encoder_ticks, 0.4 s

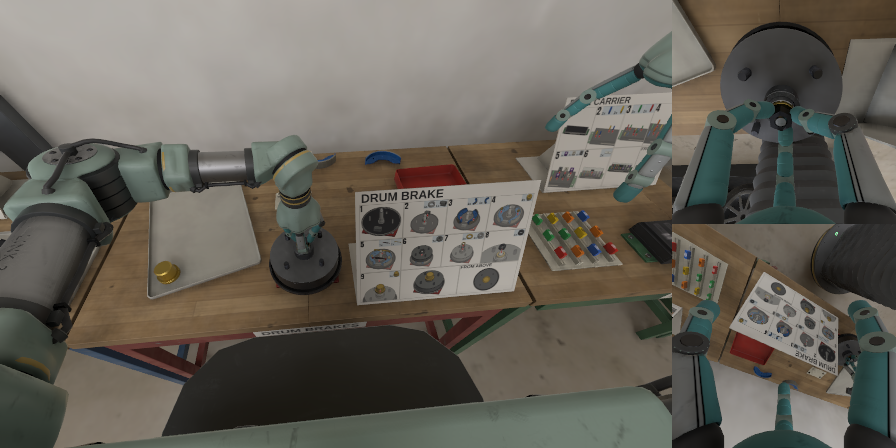R joints -10 122 26 109 -92 111 84, 363 -407 458, 0 0 -100, 0 100 0, 142, tips 0 -82 147, 71 41 147, -71 41 147. L joints 82 19 -97 98 -128 98 -11, 471 36 144, 0 0 -100, 48 -88 0, 19, tips 0 16 146, 21 -8 146, -14 -5 146. Torso joints 492. Base. Head -5 52. Camera 101 -10 681, 61 -5 -79, -9 -100 0
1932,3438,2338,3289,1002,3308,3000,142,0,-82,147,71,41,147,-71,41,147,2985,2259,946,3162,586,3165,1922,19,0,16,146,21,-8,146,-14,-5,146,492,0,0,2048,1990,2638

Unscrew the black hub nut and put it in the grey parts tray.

1932,3437,2338,3288,1002,3308,2999,142,0,-82,147,71,41,147,-71,41,147,2985,2258,945,3160,586,3165,1922,28,0,20,146,24,-10,146,-17,-7,146,492,0,0,2048,1990,2638
